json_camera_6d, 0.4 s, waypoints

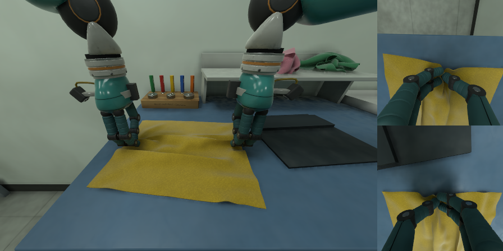R 117 34 293, -2 86 51, -3 51 -86, 0, tips 0 -9 145, 12 2 146, -12 3 147. L -138 36 304, 4 86 50, 3 -50 86, 0, tips 0 12 145, 12 -1 145, -12 -2 147. Base. Head 0 31. Camera 1056, 0 -85 -52
{"right": {"position": [0.117, 0.034, 0.293], "rotation": [0.999, 0.035, -0.019, -0.034, 0.507, -0.861], "gripper": 0.000, "thumb": [0.000, -0.009, 0.145], "index": [0.012, 0.002, 0.146], "middle": [-0.012, 0.003, 0.147]}, "left": {"position": [-0.138, 0.036, 0.304], "rotation": [-0.999, 0.019, 0.046, 0.030, -0.502, 0.865], "gripper": 0.000, "thumb": [0.000, 0.012, 0.145], "index": [0.012, -0.001, 0.145], "middle": [-0.012, -0.002, 0.147]}, "base": [0.000, 0.000, 0.000], "head": [0.000, 0.549]}

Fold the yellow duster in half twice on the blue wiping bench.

{"right": {"position": [0.115, 0.035, 0.292], "rotation": [0.999, 0.035, -0.019, -0.034, 0.505, -0.862], "gripper": 0.006, "thumb": [0.000, -0.017, 0.144], "index": [0.012, 0.015, 0.146], "middle": [-0.012, 0.014, 0.147]}, "left": {"position": [-0.138, 0.040, 0.306], "rotation": [-0.999, 0.019, 0.043, 0.029, -0.497, 0.868], "gripper": 0.000, "thumb": [0.000, 0.005, 0.142], "index": [0.012, 0.002, 0.143], "middle": [-0.012, 0.005, 0.143]}, "base": [0.000, 0.000, 0.000], "head": [0.000, 0.546]}
